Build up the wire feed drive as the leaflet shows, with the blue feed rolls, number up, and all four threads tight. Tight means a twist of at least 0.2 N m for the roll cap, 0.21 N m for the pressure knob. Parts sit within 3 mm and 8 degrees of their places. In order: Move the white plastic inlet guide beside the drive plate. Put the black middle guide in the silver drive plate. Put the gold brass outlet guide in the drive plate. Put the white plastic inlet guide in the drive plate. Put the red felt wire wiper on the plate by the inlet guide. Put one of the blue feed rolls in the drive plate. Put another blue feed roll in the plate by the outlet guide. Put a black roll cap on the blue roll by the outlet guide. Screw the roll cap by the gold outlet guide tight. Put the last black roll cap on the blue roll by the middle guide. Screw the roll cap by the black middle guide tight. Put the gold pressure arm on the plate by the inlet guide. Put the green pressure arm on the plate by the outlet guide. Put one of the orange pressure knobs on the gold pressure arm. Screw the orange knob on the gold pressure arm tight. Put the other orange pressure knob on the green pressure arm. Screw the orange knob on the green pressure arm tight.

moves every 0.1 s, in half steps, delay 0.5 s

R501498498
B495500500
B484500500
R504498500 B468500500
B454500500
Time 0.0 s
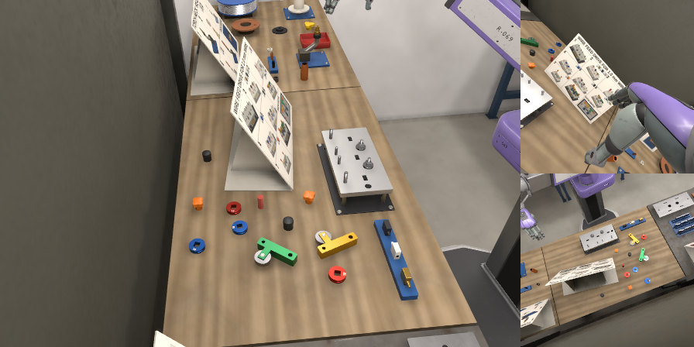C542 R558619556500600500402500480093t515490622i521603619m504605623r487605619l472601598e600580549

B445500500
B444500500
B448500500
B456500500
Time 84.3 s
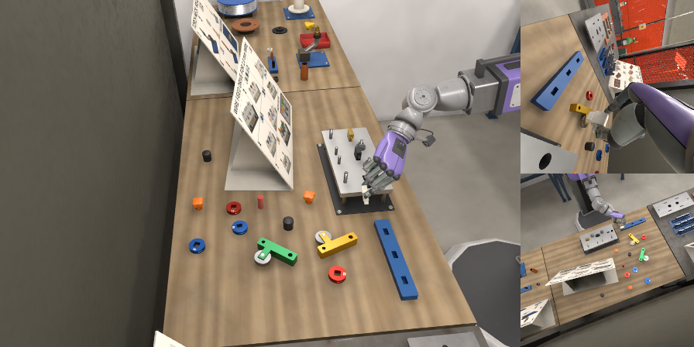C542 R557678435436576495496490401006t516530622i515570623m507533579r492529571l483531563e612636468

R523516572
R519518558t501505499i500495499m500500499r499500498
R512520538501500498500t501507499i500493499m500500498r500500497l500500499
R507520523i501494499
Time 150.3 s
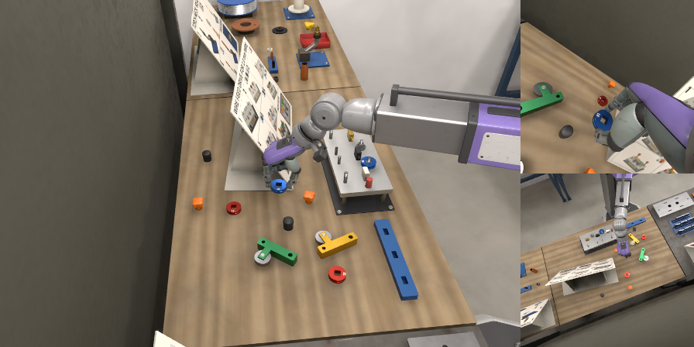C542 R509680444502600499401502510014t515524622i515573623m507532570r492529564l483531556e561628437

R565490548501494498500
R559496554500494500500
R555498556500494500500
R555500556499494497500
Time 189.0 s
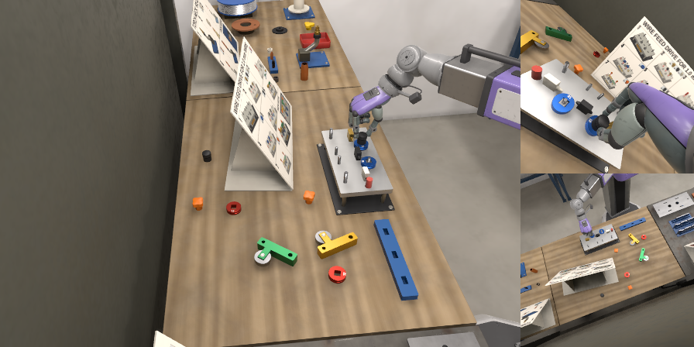C542 R563681491500600500400500492006t513528623i516563622m506535580r491531574l482532564e606629477

Rt486508500i513493500
Rt493508500i507493500
Rt501509500i500491499
Rt507511499i494489498
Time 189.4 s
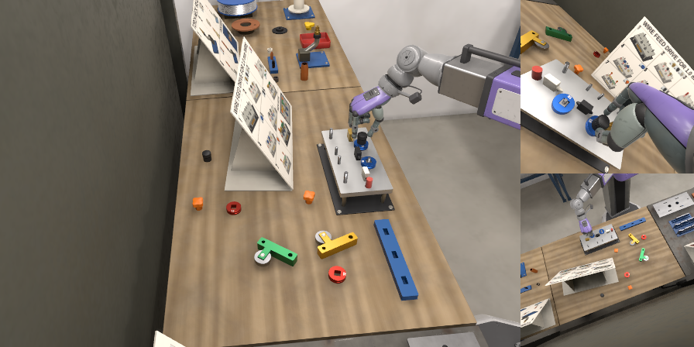C542 R563681491500600500400500492012t513524622i518569623m506535580r491531574l482532564e606629477

Rt508511498i493490497
Rt509507499i495494498
Rt510507499
Rt511507498i495494498
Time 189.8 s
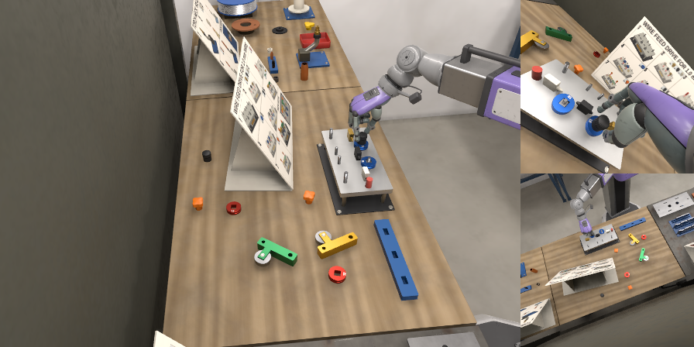C542 R563681491500600500400500492001t499532622i532562622m506535580r491531574l482532564e606629477

Rt511507498i494494498
Rt511507497i494494498
Rt511508497i494493498
Rt511510497i495492498
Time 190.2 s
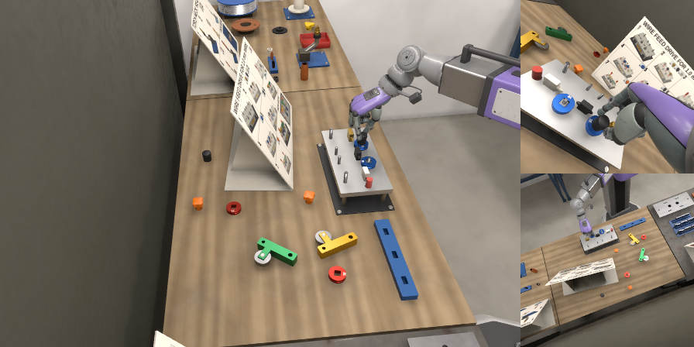C542 R564681491500600500400500492000t501533622i528559622m506535580r491531574l482532564e606629477

Rt510511497i496491498
hold
Rt503499499i498503500
Rt502496499i499506500
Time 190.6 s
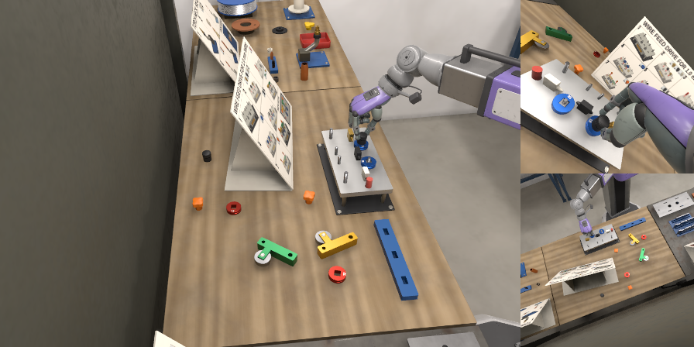C542 R563681491500600500400500492004t507530623i522562622m506535580r491531574l482532564e606629477

Rt500497499i500506500
Rt495499500i506502500
Rt488503500i511498500
Rt485507500i513494500
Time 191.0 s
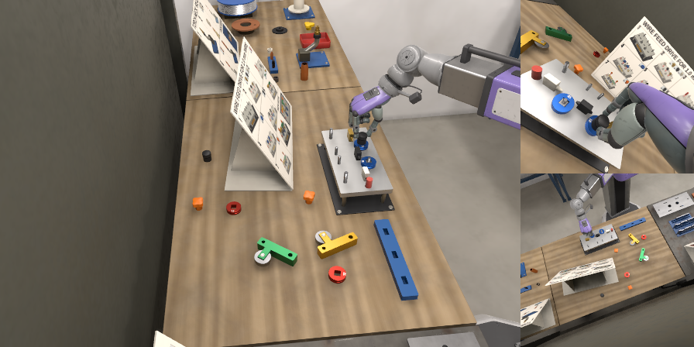C542 R563681491500600500400500492007t514528623i517564623m506535580r491531574l482532564e606629477

Rt490508500i510492500
Rt498508500i503492499
Rt505510499i496490498
Rt508511498i493489497
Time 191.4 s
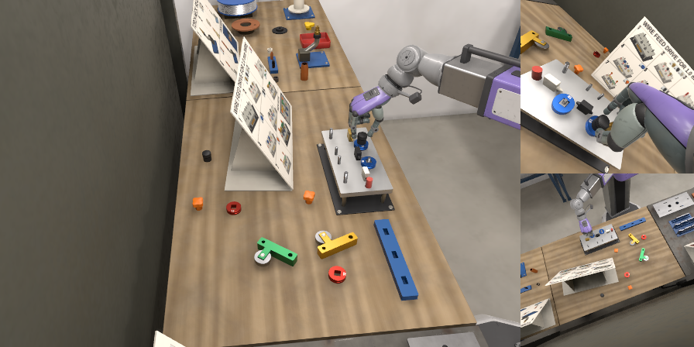C542 R563681491500600500400500492012t511524622i520569623m506535580r491531574l482532564e606629477

Rt509508499i495493498
Rt509507499
Rt510507499i496494499
Rt511507498i495494498
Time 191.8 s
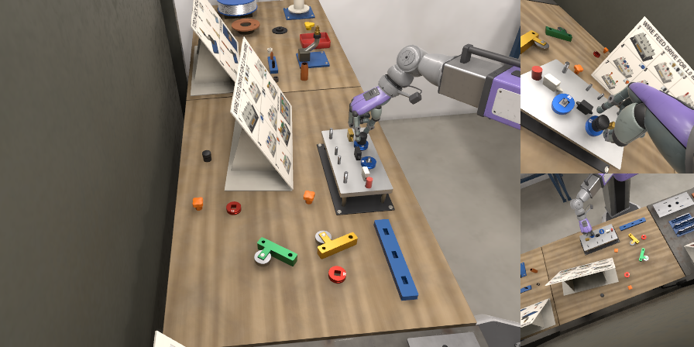C542 R563681491500600500400500492000t500533622i531559622m506535580r491531574l482532564e606629477

Rt511507498i494494498
Rt512508497i494494497
Ri494493498
Rt511510497i495492498
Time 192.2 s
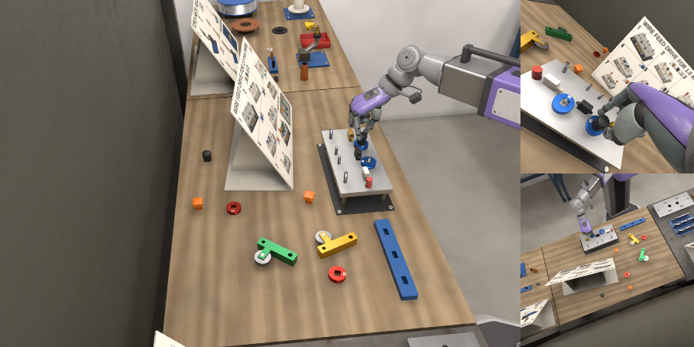C542 R564681491500600500400500492000t502533622i528558622m506535580r491531574l482532564e606629477

hold
Rt504500499i499502500
Rt502497499i500504500
Rt501497499i501505500
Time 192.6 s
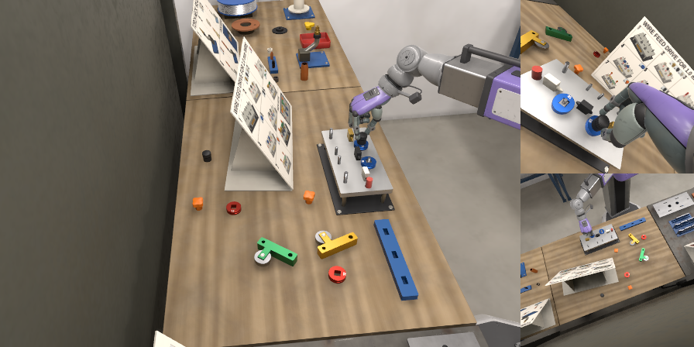C542 R563681491500600500400500492004t506530623i522562622m506535580r491531574l482532564e606629477

Rt497498500i503503500
Rt492502500i508499500
R500500500t488505500i511495500
Rt489507500i510493500
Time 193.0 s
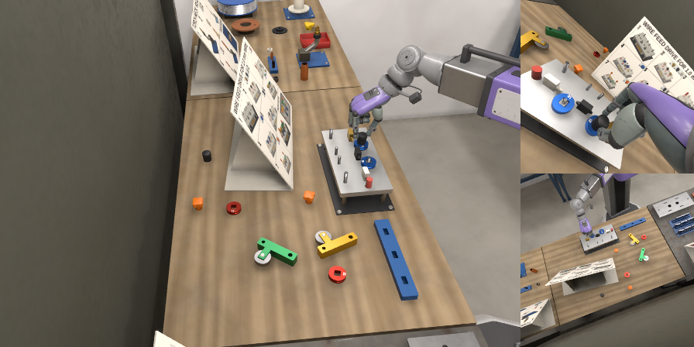C542 R563681491500600500400500492008t511527622i518565623m506535580r491531574l482532564e606629477

Rt496508500i505493499
Rt503509499i498491498
Rt508511499i494489498
Rt510507499i494492498
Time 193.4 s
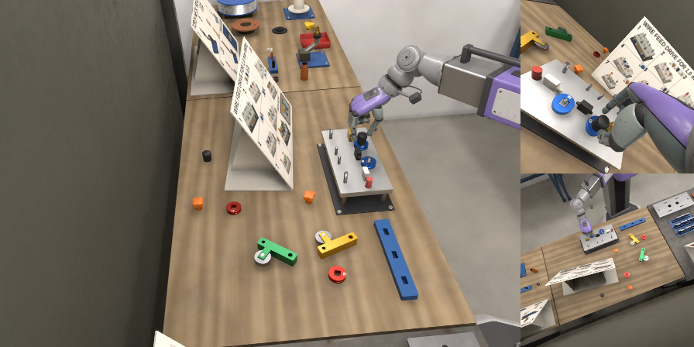C542 R563681491500600500400500492010t506526622i524568623m506535580r491531574l482532564e606629477

hold
hold
Ri496494498
Rt508507499
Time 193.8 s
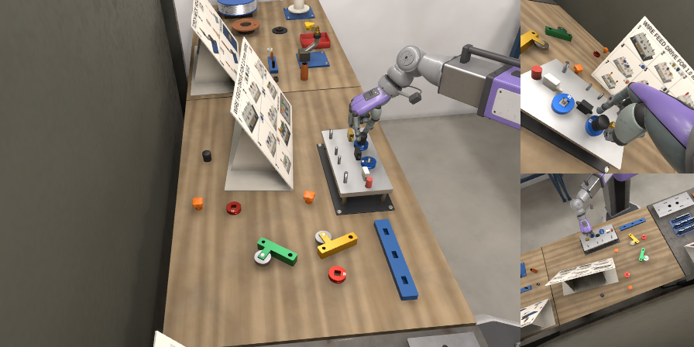C542 R563682491500600500400500492000t500534622i530558622m506535580r491531574l482532564e606630477

hold
Rt509507499
hold
Ri497493498
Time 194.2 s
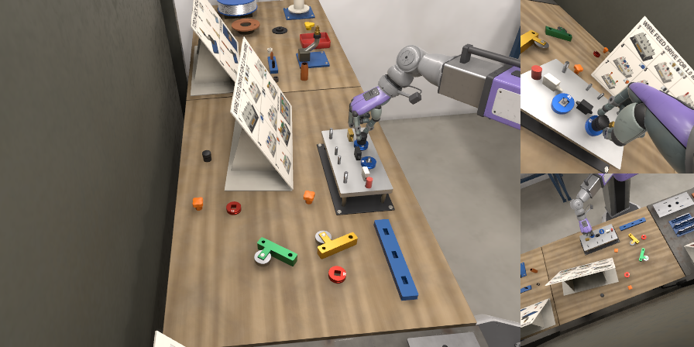C542 R563682491500600500400500492000t502533622i528558622m506535580r491531574l482532564e606630477

Rt507510498i497492498
Rt504506498i499496499
Rt500500499i502502500
Rt498497500i503505500
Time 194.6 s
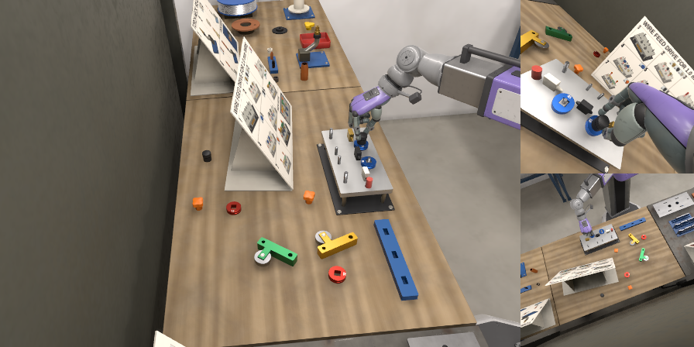C542 R563682491500600500400500492000t503532622i527560622m506535580r491531574l482532564e606629477

Rt500496500i500505500
Rt505495500i496506500
Rt510495500i491505500
Rt511496500i489504500
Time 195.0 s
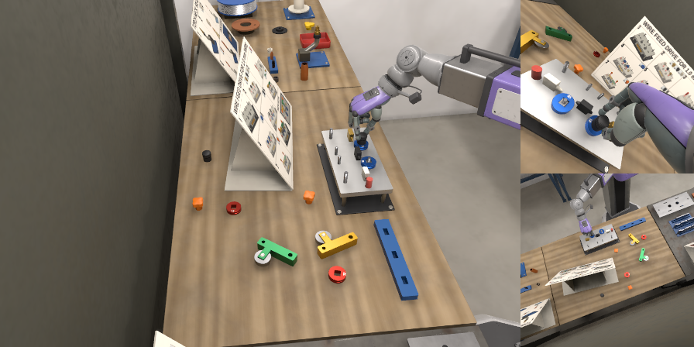C542 R563682491500600500400500492001t503532622i527560622m506535580r491531574l482532564e606630477

Rt499501500i501500500
Rt502500500i498501501m500501504r500500502l500500502
Rt504500500i497501501m500501506r500501504l500501506
Rt505498500i494501500
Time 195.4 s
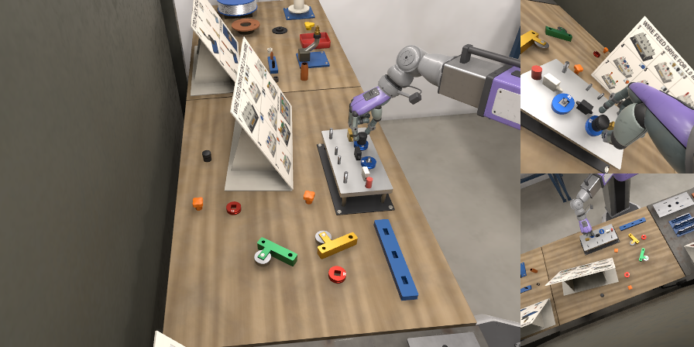C542 R563682491500600500400500492009t505527622i525567622m506535580r491531574l482532564e606630477

R501500498
R501502498
R501504498m500500501l500500501
R503504499i500501500
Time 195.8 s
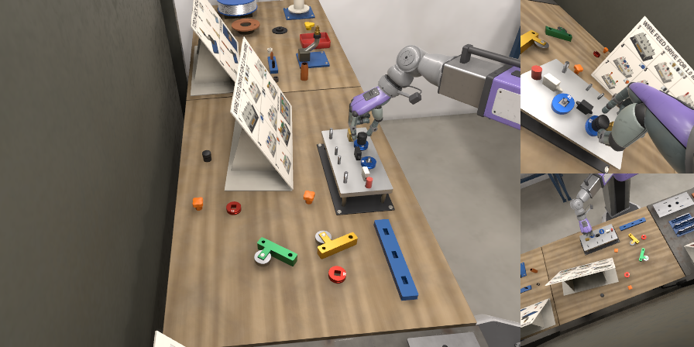C542 R563682491500600500400500492012t511525622i520570623m506536583r491531575l482532565e606630477

Rl500500501
hold
hold
R498500499t501503500i500498500
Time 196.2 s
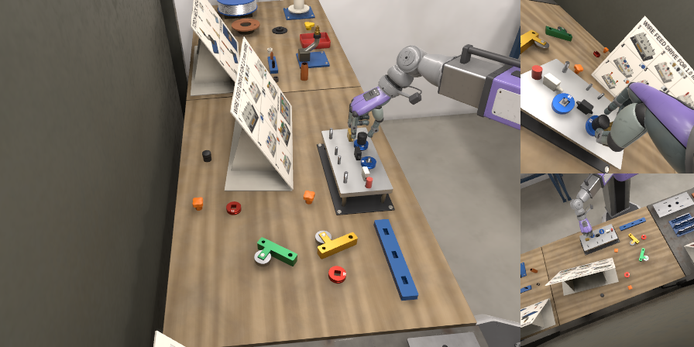C542 R564682491500600500400500492014t515524622i515570623m506536586r491532579l482532570e606630477

Rt500506500i500495500
Ri500494500
Rt500501500i500494500
Rt500500499i500495499
Rt501505498i501497499m500500499r500499499
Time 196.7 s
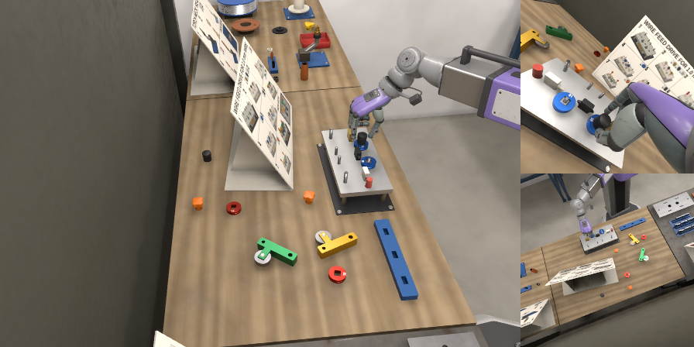C542 R564683491500600500400500492014t515524622i515571623m506536587r491532579l482532570e606630477

Rt501511497i501493499m500499497r500499496l501500498
Rt501514496i501490498m500498496l501499496
R501498498t501512497i501490498m500498496r500499496l502499496
Rm500498496r500499496l502499496
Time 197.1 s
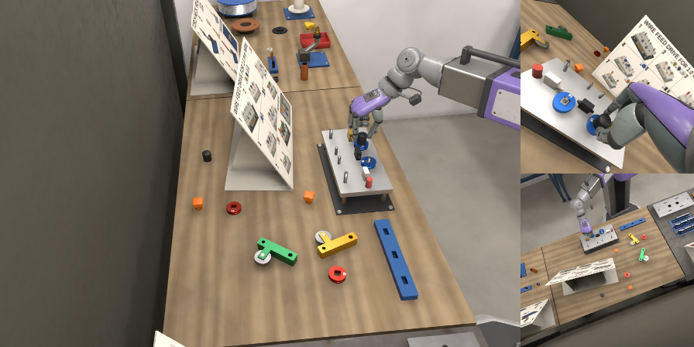C542 R564683491500600500400500492009t515527623i515565623m506536587r491532579l482532570e606630477

Rm500498496r500499496l501500496
Rm501499496r500499496l501499496
Rm501499496r500499496l501499496
Rm500499496r500499496l501500496
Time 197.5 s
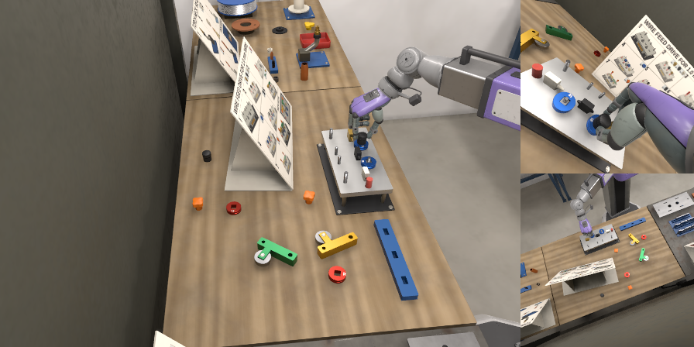C542 R564683491500600500400500492006t515528622i515565623m506535584r491531576l482532567e606630477

Rm500499496r500499496
Rm500499496r500499496
Rm500499496r500500496l500500499
hold
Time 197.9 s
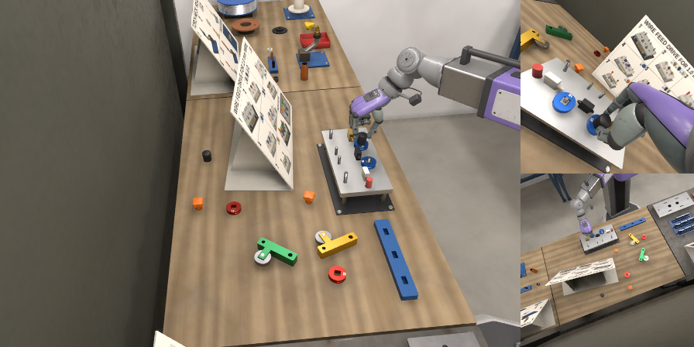C542 R564683491500600500400500492005t515528622i515565622m507533579r491530572l484530562e606630477

Rm500500497r500500497
hold
hold
hold
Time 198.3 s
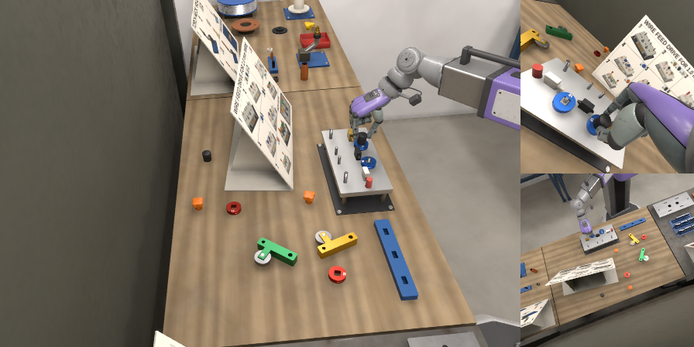C542 R564683491500600500400500492005t515528622i515565622m507531573r492529566l484531557e606630477

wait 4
R499498497
hold
hold
Rt501509497m500500501r500500501l500500501
Rt500499500i500501500m500500503r500500503l500500502
Rt500495500i501505500m500501504r500501504l500500503
Rt495497500i504504500m500501504r500501504l500500504
Rt489501500i510500500m500501504r500501503
Rt486506500i514495500r500500503l500500503
Rt488508500i512493500m500501503r500500502
Rt495508500i504492499r500500502l500501502
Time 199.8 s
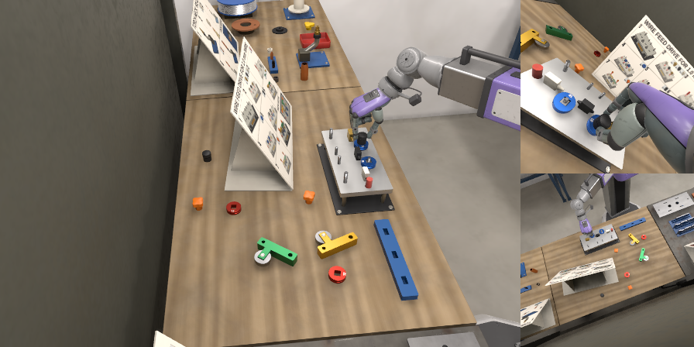C542 R564683491500600500400500492008t514526622i516566623m507532573r492529569l483530558e606630477

Rt504510499i497490498
Rt509512498i493488497m500500501r500501501
Rt511508499r500501501l500500501
Ri495493498m499500502
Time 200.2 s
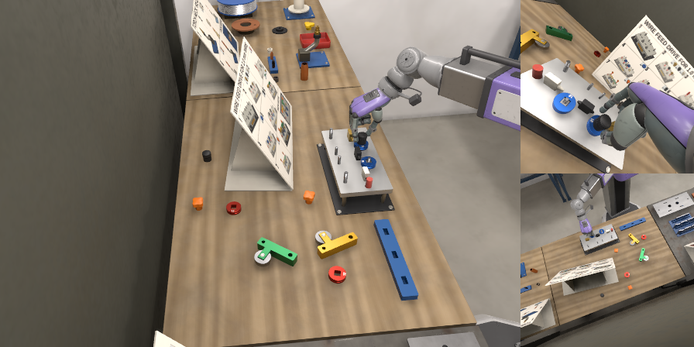C542 R564683490500600500400500492004t500529622i530564623m507533578r492529573l483530562e606630477

Rt511507499i495493498
Rt511508498i494493498r500500501l500500501
Rt512508497i494493497
Rt513509497i494492497
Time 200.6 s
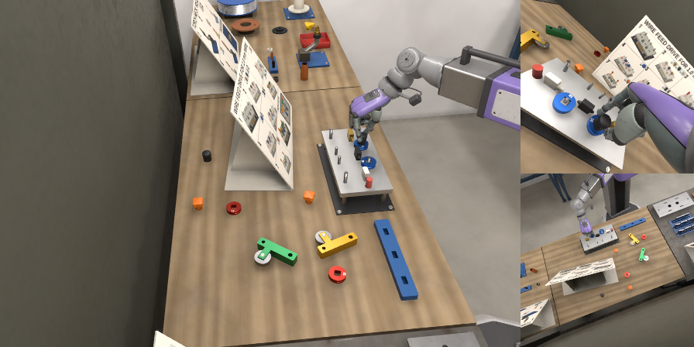C542 R564683491500600500400500492000t501534622i528557622m507534579r492530574l483531563e606630477

Rt513510496i495491497
Ri495490497
Rt510512496
Rt504500500i496501500
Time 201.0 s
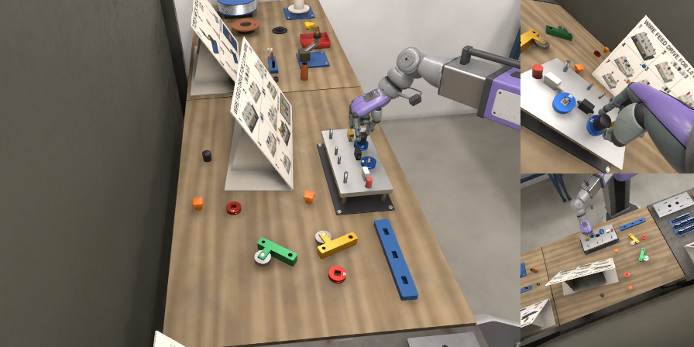C542 R564683491500600500400500492001t504531622i524561623m506534580r492530575l483531565e606630477

Rt502498499i498504500
Rt501496499i499505500
Rt499497500i503503500
Rt492500500i508500500
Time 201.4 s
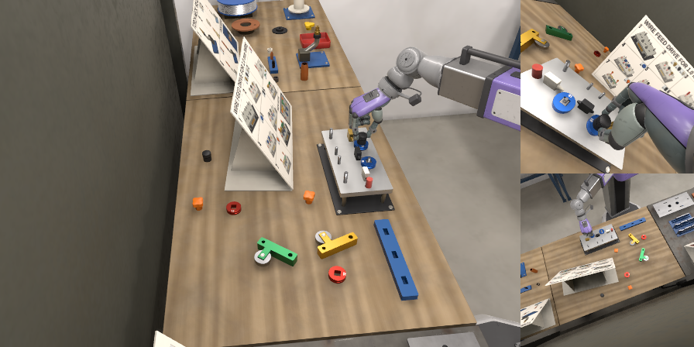C542 R564683491500600500400500492006t512528622i517563622m506534581r492530576l483531565e606630477

Rt487504500i513496499
Rt486508500i513493500
Rt492508500i508493499
Rt500509500i500491499
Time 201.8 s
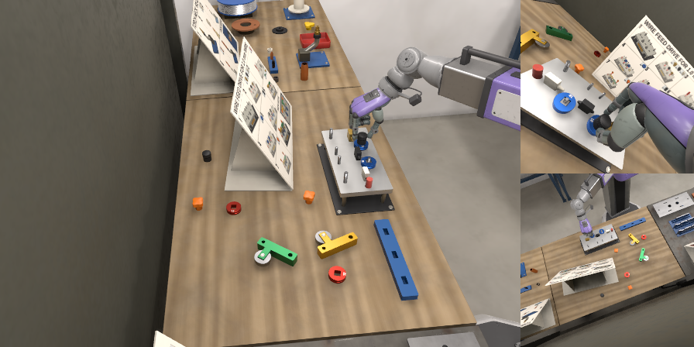C542 R564683490500600500400500492012t513524622i516568623m506534581r492530576l483531565e606630477

Rt507511499i494489498
Rt510512498i493489497
R501500498t510508499i495493498
Rt510507499
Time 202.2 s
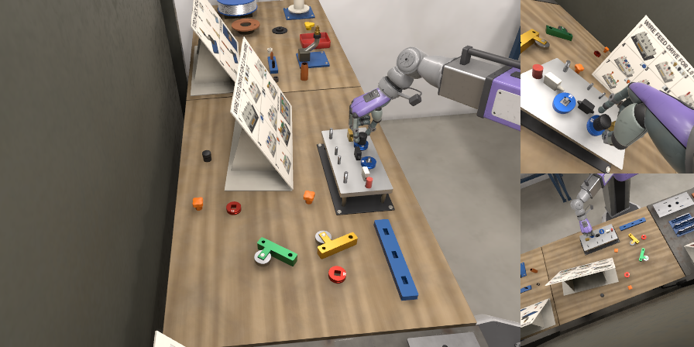C542 R564683491500600500400500492002t498531622i531562622m506534581r492530576l483531565e606630477

Rt511507498i495493498
Rt512507498i494493498
Rt513508497i494493497m500500501
Rt513509497i494492497
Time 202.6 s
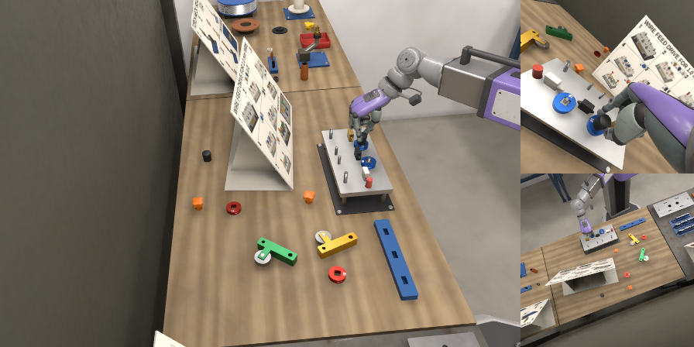C542 R564683490500600500400500492000t500534622i528557622m506534581r492530576l483531565e606630477

Rt513510496i495491497
Rt512512496i496490497
Ri497489497
Rt503499500i497502500
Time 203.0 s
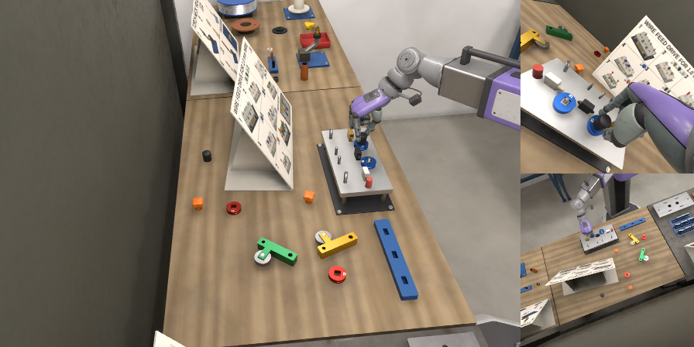C542 R564683490500600500400500492002t504530622i524561623m506534581r492530576l483531565e606630477

Rt502496500i499505500
Rt500496500i501504500
Rt495498500i506502500
Rt488502500i511498500
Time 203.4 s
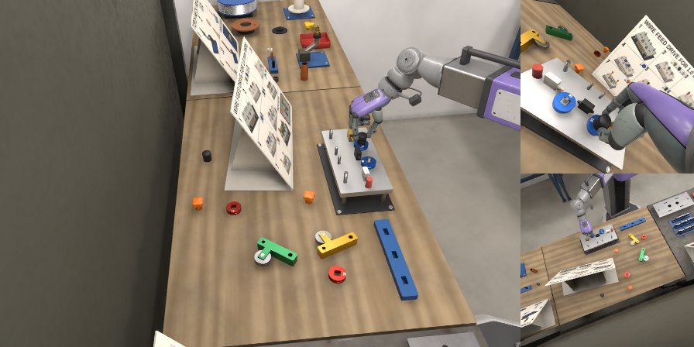C542 R564683491500600500400500492006t513528622i517564622m506534581r492530576l483531565e606631477

Rt486506500i514494500
Rt490508500i510492500
Rt497509499i503492499
Rt505511499i496490498
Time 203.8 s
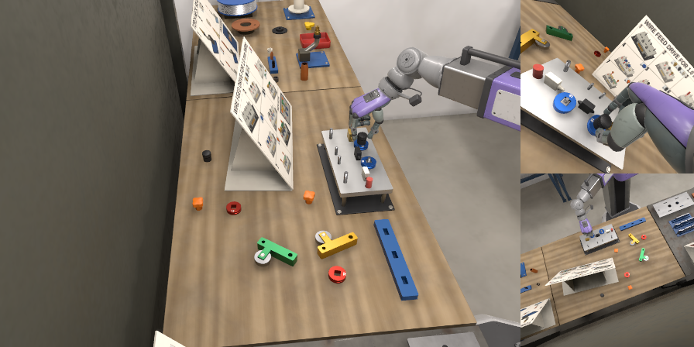C542 R564683490500600500400500492012t512524622i518568622m506534582r492530576l483531565e606631477

Rt509512498i493488497
Rt510508499i494492498
Rt510508499
Rt511508498i495493498
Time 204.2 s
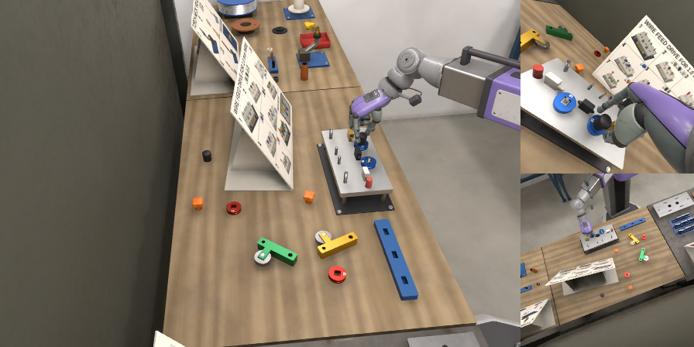C542 R564683490500600500400500492000t499532622i531560622m506534582r492530576l483531565e606631477

Rt512508498i495493498
Rt512508497i494493497
Rt513509497i494493497
Rt513510496i494492497
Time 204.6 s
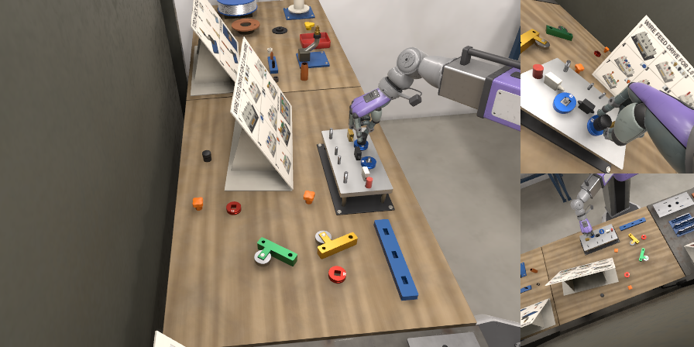C542 R564683490500600500400500492000t501533622i527557622m506534582r492530576l483531565e606631477

Rt512511496i495490497
hold
Rt503500500i497501500
Rt501497500i499504500
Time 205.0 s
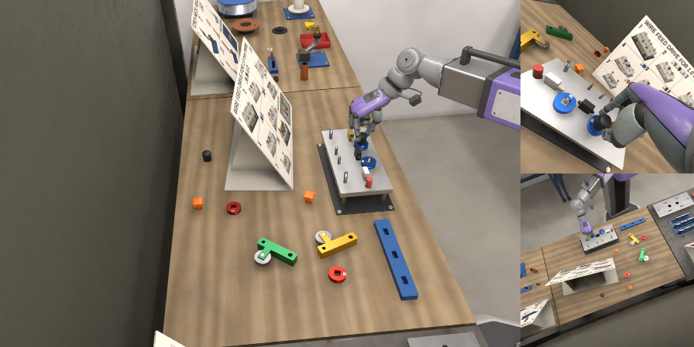C542 R564683490500600500400500492003t506529622i523562622m506534582r492530576l483531565e606631477

Rt501496500i500505500
R500500500t497497500i503503500
R500500500t491501500i509500500
Rt486505500i513495500
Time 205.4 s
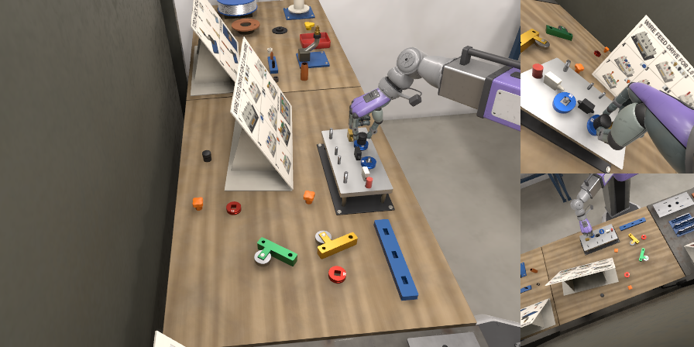C542 R564683491500600500400500492007t514527622i516565622m506534582r492530576l483531565e606631477

Rt487508500i513492500
Rt493508499i506492499
Rt502510499i498491498
Rt508512498i493489497
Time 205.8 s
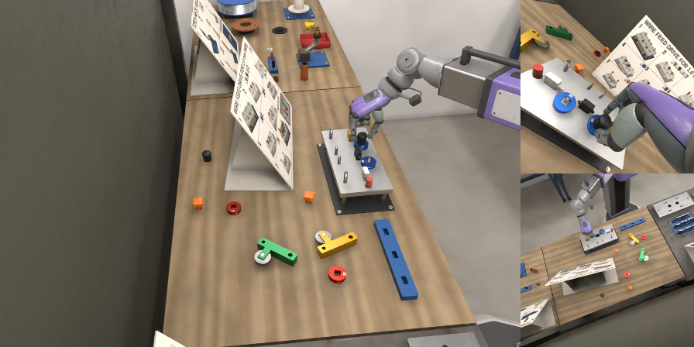C542 R564683491500600500400500492012t510524622i520568623m506534582r492530576l483531565e606631477

Rt509512498i493489497
Rt510507499i495492498
Rt511507499i496493498
Rt511507498i495493498
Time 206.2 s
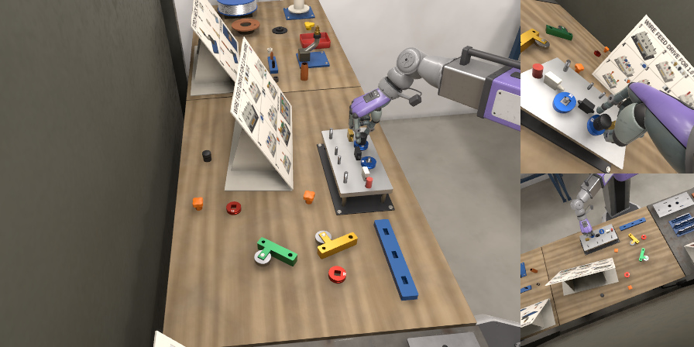C542 R564683491500600500400500492000t499533622i530559622m506534582r492530576l483531565e606631477

Rt512508498i494493498
Rt513508497i494492497
Rt512509497i494491497
Rt512511496i495490497
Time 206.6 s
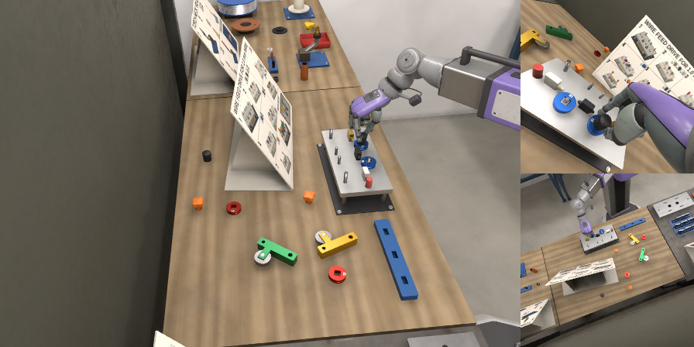C542 R564683491500600500400500492000t501533622i527558622m506534582r492530576l483531565e606631477

Rt511512496i496489497
Ri498489497
Rt503498499i498502500
Rt501495499i500505500
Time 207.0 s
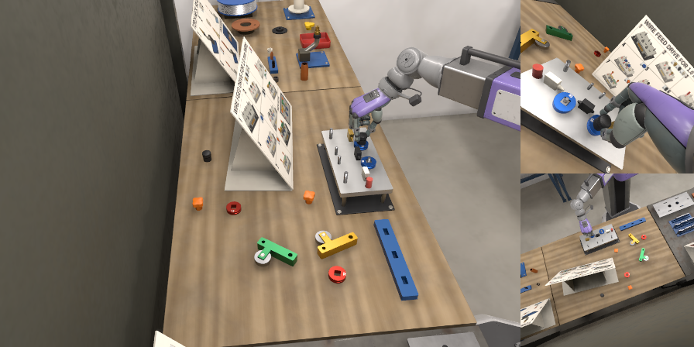C542 R564683491500600500400500492004t507529622i521563623m506534582r492530576l483531565e606631477

Rt499496500i502504500
Rt493499500i507502500
Rt487504500i512497500
Rt485508500i513493500
